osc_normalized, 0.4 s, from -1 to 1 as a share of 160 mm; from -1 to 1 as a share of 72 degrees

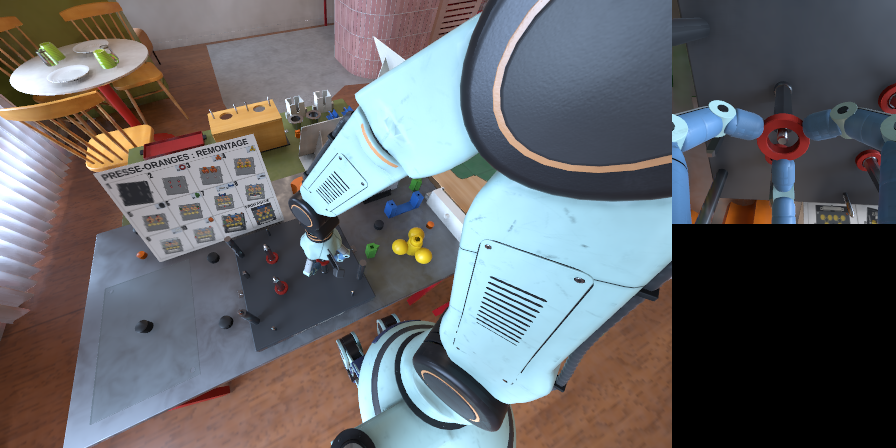R 277 122 921, 0 0 -100, 42 91 0, 33, tips 0 -25 132, 21 12 132, -21 12 132. Base. Camera 38 183 1489, 49 -21 -85, -38 -92 0

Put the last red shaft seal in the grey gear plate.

[0.001, 0.001, -0.061, 0.000, 0.000, 0.000, 0.75, 0.000, 0.000, 0.000, 0.000, 0.000, 0.000, 0.000, 0.000, 0.000, 0.000, 0.000, 0.000]
